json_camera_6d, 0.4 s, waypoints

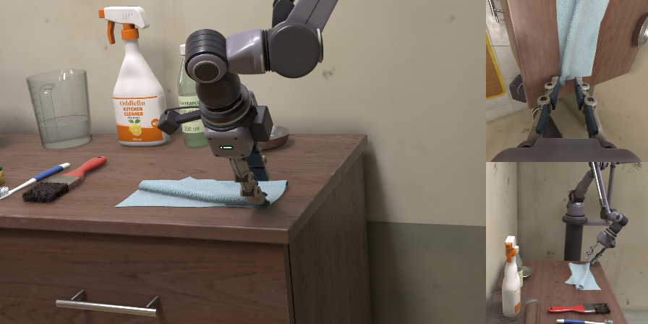R 18 27 1054, 25 63 73, 21 -78 60, 28. Camera 363, -10 -96 -28
{"arm": {"position": [0.018, 0.027, 1.054], "rotation": [-0.944, -0.003, 0.330, 0.210, -0.776, 0.595], "gripper": 0.028}}

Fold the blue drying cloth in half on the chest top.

{"arm": {"position": [-0.018, -0.012, 1.087], "rotation": [-0.885, -0.085, 0.458, 0.391, -0.669, 0.632], "gripper": 0.028}}
